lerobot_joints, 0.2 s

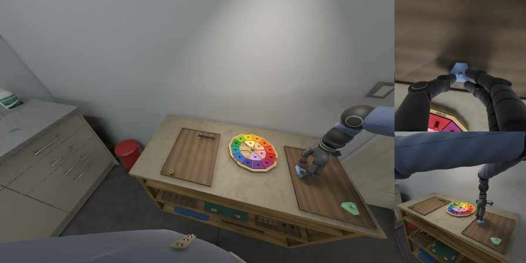R joints 106 55 -124 109 -68 2 -48, 694 -398 49, 0 0 -100, -98 -18 0, 17, tips 0 -20 177, 15 19 178, -15 19 178. Torso joints 711. Base. Camera 132 21 710, 67 25 -70, 35 -94 -1
{"j1.pos": 106.2, "j2.pos": 54.5, "j3.pos": -124.2, "j4.pos": 109.0, "j5.pos": -67.5, "j6.pos": 2.0, "j7.pos": -48.2, "grip.pos": 11, "thumb_x.pos": 0.0, "thumb_y.pos": -20.0, "thumb_z.pos": 176.9, "index_x.pos": 15.2, "index_y.pos": 18.9, "index_z.pos": 177.6, "middle_x.pos": -15.2, "middle_y.pos": 19.3, "middle_z.pos": 177.6, "t1.pos": 711.1, "forward.pos": 0.0, "left.pos": 0.0, "turn_left.pos": 0.0}

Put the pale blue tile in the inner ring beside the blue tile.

{"j1.pos": 105.5, "j2.pos": 54.3, "j3.pos": -124.2, "j4.pos": 108.6, "j5.pos": -67.2, "j6.pos": 1.7, "j7.pos": -48.2, "grip.pos": 11, "thumb_x.pos": 0.0, "thumb_y.pos": -19.9, "thumb_z.pos": 176.9, "index_x.pos": 15.2, "index_y.pos": 18.8, "index_z.pos": 177.7, "middle_x.pos": -15.2, "middle_y.pos": 19.6, "middle_z.pos": 177.7, "t1.pos": 711.1, "forward.pos": 0.0, "left.pos": 0.0, "turn_left.pos": 0.0}
